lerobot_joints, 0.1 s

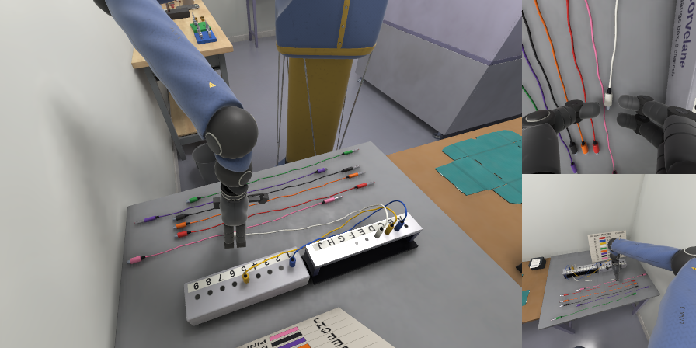R joints 90 27 -113 83 -74 -2 129, 836 -213 52, -2 -14 -99, 95 30 -6, 25, tips 0 -24 158, 15 23 160, -15 23 160. Torso joints 794. Base. Camera 1154 -39 652, -66 -17 -73, -19 98 -5
{"j1.pos": 89.5, "j2.pos": 27.2, "j3.pos": -113.5, "j4.pos": 83.1, "j5.pos": -73.8, "j6.pos": -1.7, "j7.pos": 128.7, "grip.pos": 16, "thumb_x.pos": 0.0, "thumb_y.pos": -24.4, "thumb_z.pos": 158.2, "index_x.pos": 15.2, "index_y.pos": 22.8, "index_z.pos": 160.0, "middle_x.pos": -15.2, "middle_y.pos": 23.1, "middle_z.pos": 159.9, "t1.pos": 794.1, "forward.pos": 0.0, "left.pos": 0.0, "turn_left.pos": 0.0}

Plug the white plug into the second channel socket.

{"j1.pos": 89.0, "j2.pos": 27.0, "j3.pos": -114.1, "j4.pos": 82.5, "j5.pos": -73.0, "j6.pos": -2.4, "j7.pos": 128.5, "grip.pos": 17, "thumb_x.pos": 0.0, "thumb_y.pos": -24.4, "thumb_z.pos": 158.2, "index_x.pos": 15.2, "index_y.pos": 22.7, "index_z.pos": 160.1, "middle_x.pos": -15.2, "middle_y.pos": 23.1, "middle_z.pos": 160.0, "t1.pos": 792.9, "forward.pos": 0.0, "left.pos": -0.1, "turn_left.pos": 0.0}
